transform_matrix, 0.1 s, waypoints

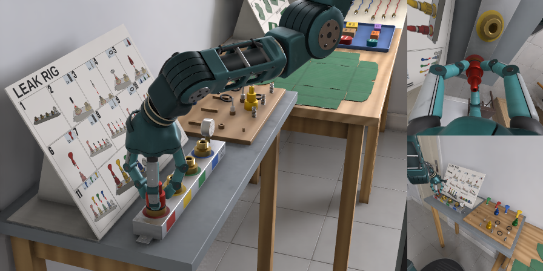R 456 267 52, 0 0 -100, -92 39 0, 27, tips 0 -22 152, 17 10 151, -21 12 152. Base. Camera 262 1167 605, 11 -90 -43, -99 -12 0
matrix: -0.393 -0.920 0.001 0.456 -0.920 0.393 0.003 0.267 -0.003 0.000 -1.000 0.052; gripper: 0.027; thumb: 0.000 -0.022 0.152; index: 0.017 0.010 0.151; middle: -0.021 0.012 0.152
base: 0.000 0.000 0.000

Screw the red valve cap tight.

matrix: -0.665 -0.747 0.002 0.457 -0.747 0.665 0.002 0.268 -0.003 0.000 -1.000 0.053; gripper: 0.013; thumb: 0.000 0.001 0.141; index: -0.005 -0.003 0.138; middle: 0.006 -0.004 0.136
base: 0.001 0.000 0.000
